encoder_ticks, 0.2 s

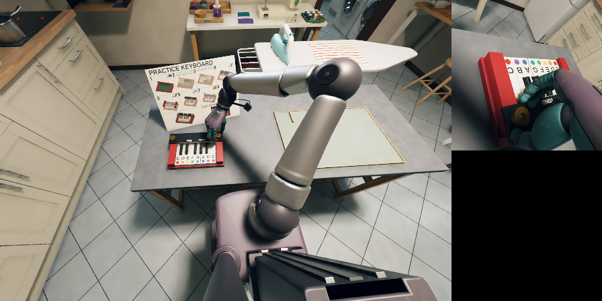R joints 27 48 55 94 -4 71 -113, 435 153 78, -1 2 -100, -73 69 2, 40, tips 15 19 124, 24 74 125, 7 75 125, -10 40 66, -21 39 60. Torso joints 578. Base. Head -4 60. Camera 9 148 667, 50 -4 -87, -8 -100 0
2359,2596,2676,3114,2007,2860,766,40,15,19,124,24,74,125,7,75,125,-10,40,66,-21,39,60,578,0,0,2048,1998,2731

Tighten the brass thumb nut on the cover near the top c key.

2251,2663,2694,3014,1855,3079,557,40,15,20,124,24,73,125,7,74,125,-10,40,66,-21,39,60,578,0,0,2048,1997,2731
